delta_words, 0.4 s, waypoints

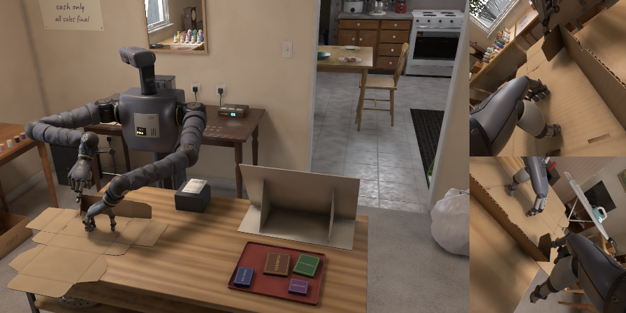R -646 875 1504, -16 99 -3, -8 -5 -100, 70, tips 15 -12 123, 15 103 125, 7 43 75, -10 40 67, -21 39 59. L -528 928 1341, -1 100 -2, 98 0 -18, 64, tips 14 -7 124, 22 -87 125, 3 -86 125, -12 -86 122, -28 -88 109. Base. Camera 945, -1 43 90, 100 3 0

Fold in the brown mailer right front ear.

R right 11 down 6 near 17 cw 2 tipright 2 close 22t500516501i500485497m500500500r500500500l500500500 L right 1 down 25 tipaway 1 close 15t506490500i498503500m500497501r500500500l500500500 B500500500
